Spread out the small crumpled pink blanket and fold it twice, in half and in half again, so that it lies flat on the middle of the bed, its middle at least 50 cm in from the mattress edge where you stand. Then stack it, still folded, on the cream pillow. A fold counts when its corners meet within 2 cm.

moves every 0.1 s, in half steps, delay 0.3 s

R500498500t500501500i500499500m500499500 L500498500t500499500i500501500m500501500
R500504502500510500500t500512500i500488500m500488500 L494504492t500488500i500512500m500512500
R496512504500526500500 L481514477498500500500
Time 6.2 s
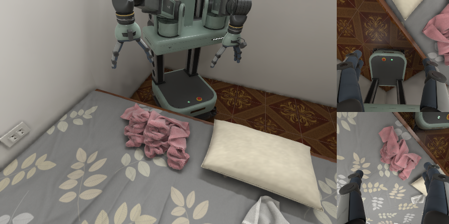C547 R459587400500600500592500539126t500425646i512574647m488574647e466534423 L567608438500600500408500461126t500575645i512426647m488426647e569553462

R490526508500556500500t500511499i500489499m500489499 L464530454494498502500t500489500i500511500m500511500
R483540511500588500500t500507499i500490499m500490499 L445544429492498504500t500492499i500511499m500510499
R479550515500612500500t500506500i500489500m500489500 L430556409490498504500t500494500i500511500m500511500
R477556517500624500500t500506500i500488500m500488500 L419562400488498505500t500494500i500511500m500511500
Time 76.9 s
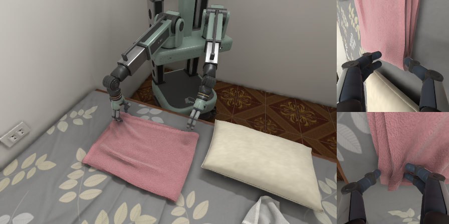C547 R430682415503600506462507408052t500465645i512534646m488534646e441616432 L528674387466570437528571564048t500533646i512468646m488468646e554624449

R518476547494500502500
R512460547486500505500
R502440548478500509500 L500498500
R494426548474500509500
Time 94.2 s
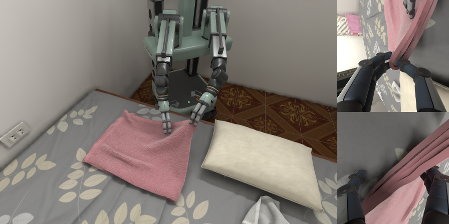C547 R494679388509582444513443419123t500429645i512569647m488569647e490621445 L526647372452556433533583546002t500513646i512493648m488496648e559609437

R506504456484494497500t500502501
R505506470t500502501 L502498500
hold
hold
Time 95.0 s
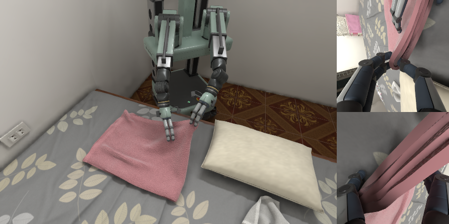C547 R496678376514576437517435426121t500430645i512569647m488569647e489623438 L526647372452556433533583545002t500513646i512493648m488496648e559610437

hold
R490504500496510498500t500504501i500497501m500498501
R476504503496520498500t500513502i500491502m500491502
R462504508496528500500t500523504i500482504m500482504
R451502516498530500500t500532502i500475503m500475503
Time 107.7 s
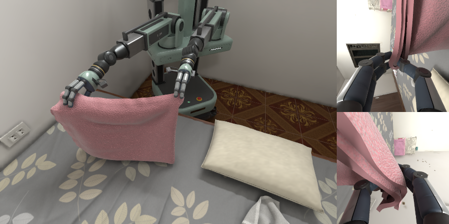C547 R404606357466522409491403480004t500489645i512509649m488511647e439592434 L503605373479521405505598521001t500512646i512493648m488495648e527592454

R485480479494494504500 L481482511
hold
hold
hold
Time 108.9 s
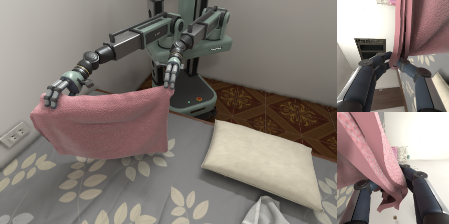C547 R399600350474514404496401486004t500489644i512509649m488511647e429591429 L496600376484514402502599514001t500512646i512492648m488495648e518591457

hold
hold
Re500500500 L502496500e500502500
Re500502500 Le500502500
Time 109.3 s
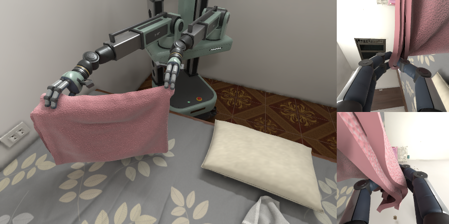C547 R399600350474514404496401486004t500489644i512509649m488511647e429591429 L497600376484514402502599514001t500512646i512492648m488495648e519591457

Re500502500 Le500504500
R502494500e500502500 L502494502e500504500
R502494500e500504500 Le500506500
Re500506498 Le500508500
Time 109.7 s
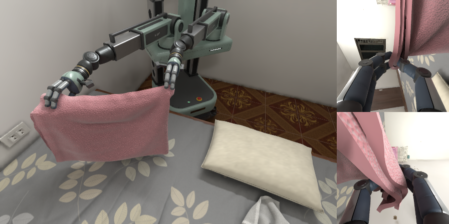C547 R399600350474514404496401486004t500489644i512509649m488511647e429592429 L496600376484514402502599514001t500512646i512492648m488495648e518591457

Re500506500 Le500508500
Re500506500 Le500508500
Re498508500 Le500508500
Re498508500 Le500510500
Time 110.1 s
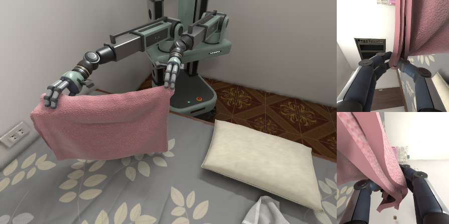C547 R399600350474514404496401486004t500489644i512509649m488511647e429593429 L497600376484515402502599514001t500512646i512492648m488495648e518592457

Re498508498 Le500510500
Re498508498 Le500510500
Re498508498 Le500510500
Re498510498 Le500510498
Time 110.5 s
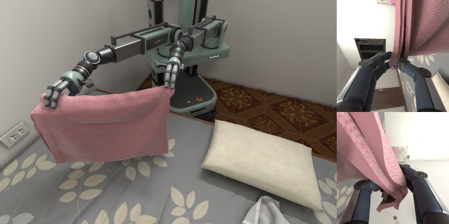C547 R399600350474515404496401486004t500489644i512509649m488511647e429594428 L496599376484515402502599514001t500512646i512492648m488495648e518594457

Re498508498 Le500510498
Re498508498 Le498508498
Re498508498 Le500508498
R500498500e498506498 L502498500e500508500
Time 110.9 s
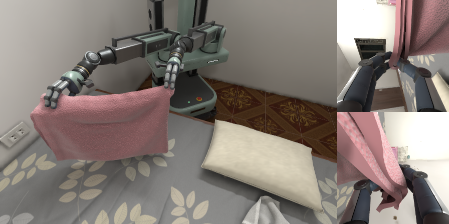C547 R399600350474514404496401486004t500489644i512509649m488511647e428596428 L496599376484515402502599514001t500512646i512492648m488495648e518595457

hold
hold
L504498502
hold
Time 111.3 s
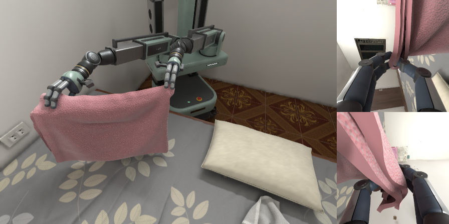C547 R399600350474514404496401486004t500489644i512509649m488511647e428596428 L496600376484515402502599514001t500512646i512492648m488495648e518596457

R502498502
hold
hold
hold
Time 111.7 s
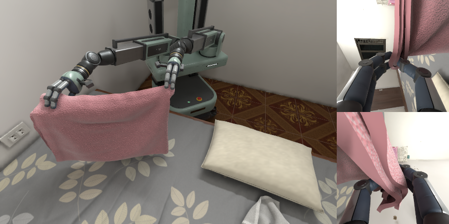C547 R398600350474514404496401486004t500489644i512509649m488511647e428597428 L497600376484515402502599514001t500512646i512492648m488495648e518596457

hold
hold
R484490623512500497500 L484494625512500497500
R469486740526500493500 L469492740524500495500
R470486746526502493500 L472490746524500495500
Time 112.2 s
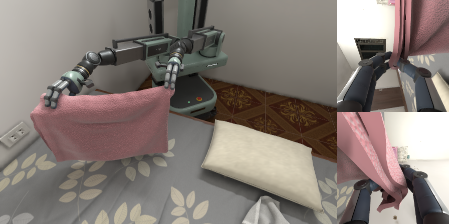C547 R399600350474514404496401486004t500489644i512509649m488511647e428597428 L497600376484515402502599514001t500512646i512492648m488495648e518597457

R487494641516500495500 L489498639
R508512452494500502500 L510512449496498502500
R524524289474500507500 L526526287474498505500
R539530194466500510500 L539530194464500506500
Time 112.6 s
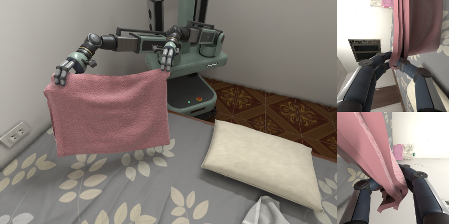C547 R394599381475526407493403475004t500489645i512509649m488511647e427592452 L493599408485525404504597525001t500512646i512493648m488495648e517592482

R543524178466500510500 L544526173464500506500
R543512196468502510500 L545514191468502506500
R533496276472504507500 L535498272474502503500
R522488373480504507500 L522490371482502503500
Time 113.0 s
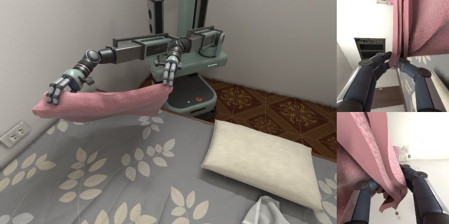C547 R399603341475511404497401490004t500489644i512509649m488511647e428601421 L497602368485510402502600510001t500512646i512492648m488495648e517601450

R508580456500502500500 L510584451500502500500
R502716492524500495500 L505720488524500497500
R498832508540500490500 L502834504540500494500
R499868522544504490500 L499868520546500494500
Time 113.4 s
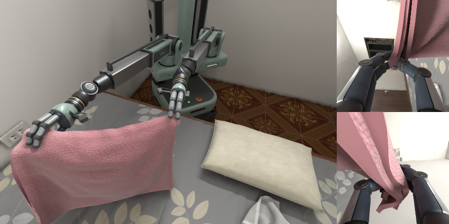C547 R403603313473499404500400501004t500489644i512509649m488511647e430606395 L500603340485499401500600499001t500512646i512492648m488495648e519606424

R496796548542502490500 L498800548544500494500
R493696570541498488500 L495700570542500494500
R491596565534496490500 L495598564532500494500
R494540540 L496540540
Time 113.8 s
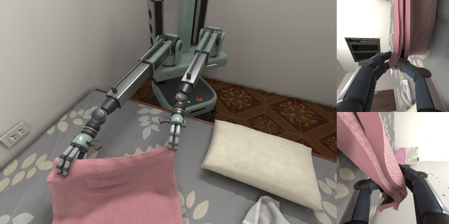C547 R403657314473520406495402481004t500489644i512509649m488511647e430636393 L501656340485520403503598520001t500512646i512492648m488495648e520636422

hold
hold
hold
hold
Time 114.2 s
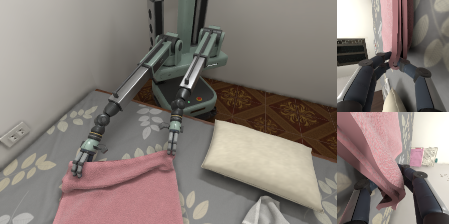C547 R402676323476537410491407464004t500489645i512509649m488511647e428649400 L500676350486536408506593536001t500512646i512493648m488495648e519649429

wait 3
R502494498
L500498500
hold
hold
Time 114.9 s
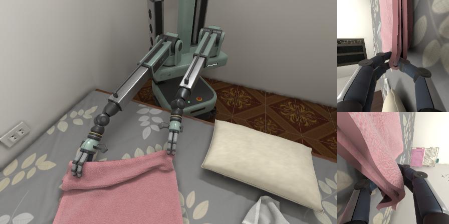C547 R401676323476537411491407464004t500489645i512509649m488511647e428648400 L500676350486537408506593536001t500512646i512493648m488495648e518649429

hold
R494500508502500500500 L498500506504498500500
R489504517506500498500 L494502510506496500500
R479508529510498498500 L487504521512492499500
R474510537516498497500 L483506527518490499500
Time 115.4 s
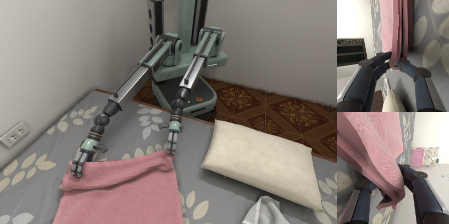C547 R402675323476537411491407464004t500489645i512509649m488511647e428648400 L500676350486537408506593536001t500512646i512493648m488495648e518649429

R470512541518496495500 L481508531520488497500
R470514541518498495500 L481512529520488497500
R474518537516498495500 L485514525518488499500
R480520533516498497500 L489516521518490499500i500524487
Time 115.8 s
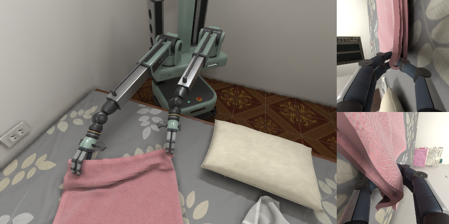C547 R399677327477542412489409459004t500488645i512509648m488511647e425647402 L498677353489542410505591542001t500512646i512493648m488495648e515647430

R481522529514498497500 L491518518516492499500
R481522527514498497500 L493518516514492499500
R483518523512498497500 L495518512512492499500
R485514521512498499500 L496514510512494499500
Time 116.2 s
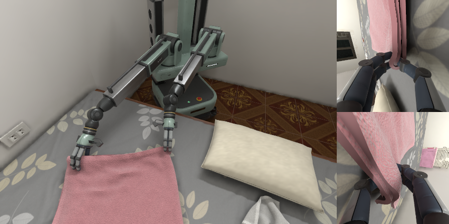C547 R395681334479551417488414450004t500488645i512509648m488510647e420646406 L495680357496552415502585552001t500512646i512493648m488496648e509644431

R491508514 L498510508508496500500
R492504508504500500500i500474486
Rt500520489i500483490m500485492
R496496500t500505497i500498496m500498498
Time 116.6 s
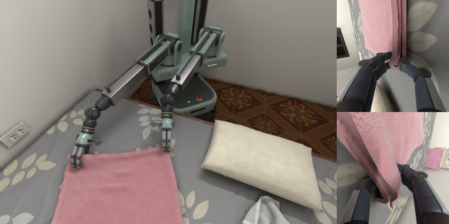C547 R392685338482558421487418444004t500488645i512508648m488510647e417646407 L494683360500559419500581559001t500512646i512493648m488496648e506644431

R496494498t500493500i500509498m500508500
R496490496t500491500i500510499m500509500
R496490496t500491501i500510499m500508500
R498490496t500493501
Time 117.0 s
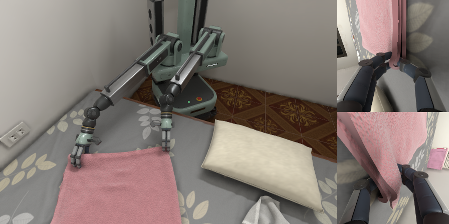C547 R392686339482559421487419443006t500488645i512510648m488511646e417646408 L493684360500560420500580560001t500512646i512493648m488496648e505644431

R498492496t500494501i500502500m500501500
hold
R494494500i500498501
R486496503500502500500
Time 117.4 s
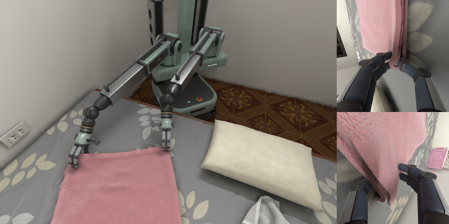C547 R391684338482559421487419443024t500480645i512521646m488521647e416645407 L494684360500560420500580560001t500512646i512493648m488496648e506644431

R474496505500506500500t500498501i500499500
R464498508500508502500
R456498510500510502500t500499501
R453498512500510502500t500498500i500499500
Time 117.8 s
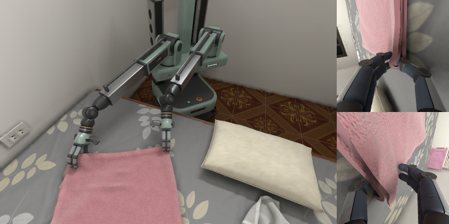C547 R390684338482559421486419443025t500477645i512520647m488520646e415644407 L494684360500560420500580560001t500512646i512493648m488496648e506644431

R447496515500510502500t500498500i500499500
R443494519498512502500t500498500i500502500m500502500
R435494525498512502500i500504500m500503500
R431492529496512502500t500494501i500508500m500507500
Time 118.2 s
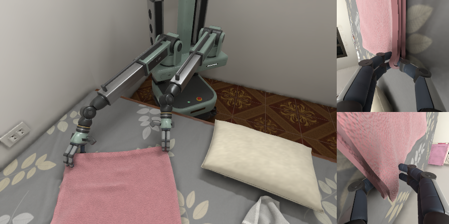C547 R384684339477559423483419443025t500478645i512519647m488520646e412644407 L493684360499560420500580560001t500512646i512493648m488496648e505644431

R434488537496506504500t500485501i500513500m500512500
R456486538494498502500t500487501
R478478551490486504500t500493500
R491474559488478505500i500503500 L500498500
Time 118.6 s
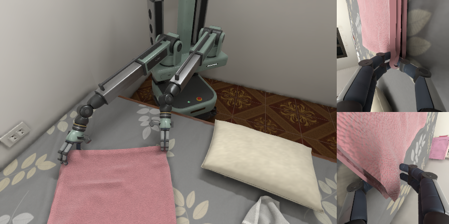C547 R374683344471558424479418446032t500475645i512524647m488524647e405644411 L493684360500560420500580560001t500512646i512493648m488496648e506644431

R501474554488476505500t500501500
R504478542490482504500 L500498500
R503484524494488502500
hold
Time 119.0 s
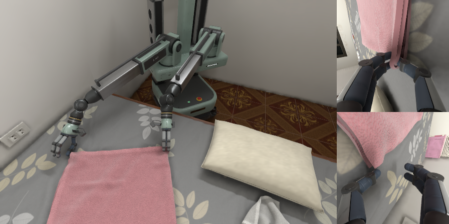C547 R370680352477553419485415449050t500465645i512533647m488533647e400644422 L494684360500560420500580560001t500512646i512493648m488496648e506644431

hold
hold
hold
hold
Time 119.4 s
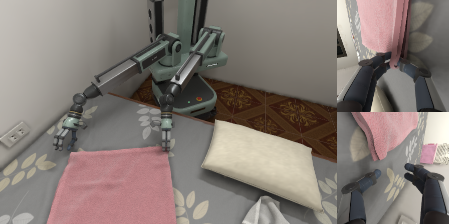C547 R370678356482550415490414451050t500466645i512533647m488533647e399643426 L494684360500560420500580560001t500512646i512493648m488496648e506644431

hold
R500498502 L500498500
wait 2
R498500504496494508500t500505500i500495500m500495500
R496502506495486518500 L500498500
R493506512492472534500t500505500i500495500m500495500
R491508516488462549500t500505500i500495500m500495500
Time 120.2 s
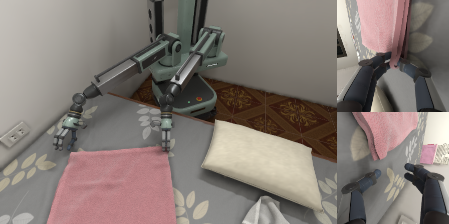C547 R370678356482550415491413451049t500467645i512532647m488532647e399644426 L493684360500560420500580560001t500512646i512493648m488496648e505644431

R487510519487454559500t500507498i500495499m500495499
R487512519485450561500t500502500i500497500m500497500
R485510519485450563500t500508498i500494499m500494499
R487508517485452559500t500499501i500500501m500500501
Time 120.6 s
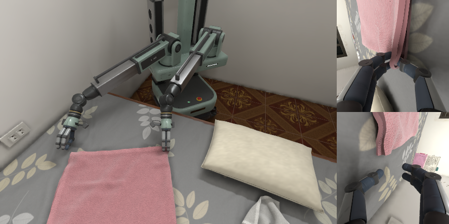C547 R369680359488541410522412457036t500473645i512526647m488526646e394650431 L493684360500560420500580560001t500512646i512493648m488496648e505644431

R491504512488466543500i500501500
hold
R498500502498494508500m500501500
hold
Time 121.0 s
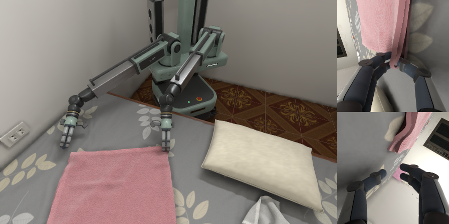C547 R367681361502531405559423476031t500476645i512524647m488524647e385656435 L493684360500560420500580560001t500512646i512493648m488496648e505644431

hold
hold
R512496507506504494500t500494500i500506500m500506500
R525494513511508483500t500491500i500508500m500508500
R545490522521518469500
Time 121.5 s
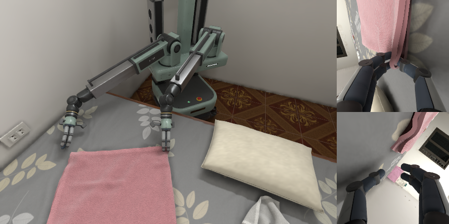C547 R366682362503531405562425478033t500474645i512525646m488525647e383657435 L493684360500560420500580560001t500512646i512493648m488496648e505644431

R559490527528524457500t500496500
R569490517534530450500
R568494501534532450500
R563498473532534452500
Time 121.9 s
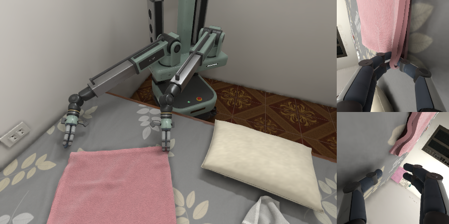C547 R371681364501538407551420468048t500467646i512532646m488532647e391652437 L493684360500560420500580560001t500512646i512493648m488496648e505644431

R556502455530534457500
R548502450524530463500
R538502458519524471500
R525500473511516481500
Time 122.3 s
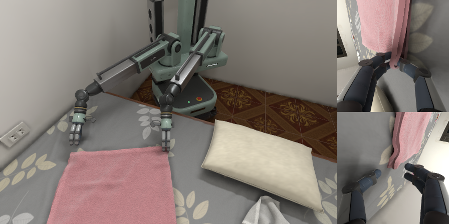C547 R382681364498555417519418446049t500466646i512533646m488533647e402643430 L493684360500560420500580560001t500512646i512493648m488496648e505644431

R513498485 Li500523487m500525486
R507498484 Lt500478488i500515491m500516490
R503502478 L500496500t500495496i500499497m500498497
R503502470 L500494498t500508499i500488499m500485498
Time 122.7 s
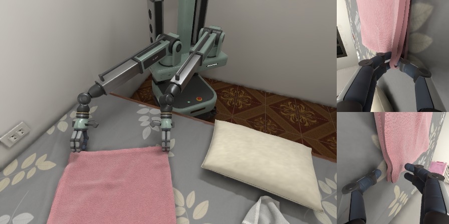C547 R388682357497564423498423436049t500466646i512533646m488533647e406640423 L493684360500560420500580560001t500512646i512493648m488496648e505644431

R504500466 L502492494t500510500i500487500m500484499
R504498466 L502492492t500512500i500487500m500484499
R504496468 L502492492t500508500i500494500m500492500
R503498474 L502492494t500504500i500499500m500498500
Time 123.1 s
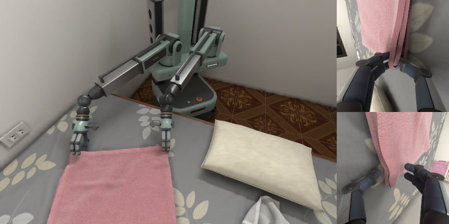C547 R388683353497564423498423436049t500466646i512533646m488533647e406641418 L493684360500560420500580560009t500515645i512487646m488489646e505644430

R503498482t500505500i500495500m500495500 L502492494t500499501
R502498490 L496492492498502500500
Rt500505500m500495500 L490494490496502502500t500497500
R500498502t500505500i500495500m500495500 L486496491494504504500
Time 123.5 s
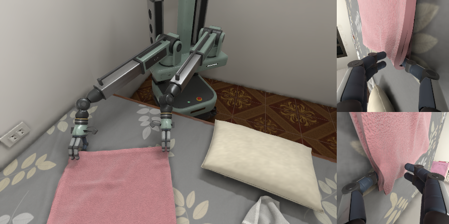C547 R389683348497564423498423436049t500466646i512533646m488533647e407641414 L493683359500560420500580560029t500524645i512479646m488478646e505643429

R500500504t500505500i500495500m500494500 L484498493494506504500
R500500506t500505500i500495500 L484498495492506504500
R502500506t500505500i500495500m500494500 L484498497494506504500
R502500506t500505500i500495500m500494500 L490498498496504504500
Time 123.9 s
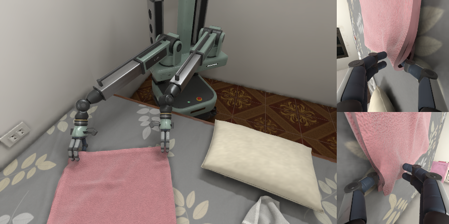C547 R389683347497564423498423436039t500471646i512528646m488527647e407641413 L492682357499558419500581558026t500522646i512479646m488479646e505643429

R500500506t500505500i500495500m500494500 Lt500495500i500505500m500504500
R500500506t500505500i500495500m500494500 L500500500
R500500506t500505500i500495500m500494500 L500500502i500505500
R500500506t500505500i500495500m500494500 L500502502t500495500i500505500m500504500
